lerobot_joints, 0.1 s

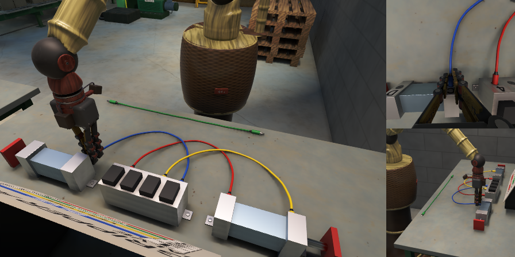R joints 36 49 18 65 1 48 -17, 629 -426 53, 0 1 -100, 34 94 1, 12. Torso joints 306. Camera 1089 -160 518, -78 3 -63, 3 100 2
{"j1.pos": 35.7, "j2.pos": 49.4, "j3.pos": 17.9, "j4.pos": 64.6, "j5.pos": 0.6, "j6.pos": 47.8, "j7.pos": -16.6, "grip.pos": 9, "t1.pos": 306.5}

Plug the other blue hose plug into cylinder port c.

{"j1.pos": 35.7, "j2.pos": 49.6, "j3.pos": 17.7, "j4.pos": 64.3, "j5.pos": 0.7, "j6.pos": 48.2, "j7.pos": -16.5, "grip.pos": 24, "t1.pos": 306.5}
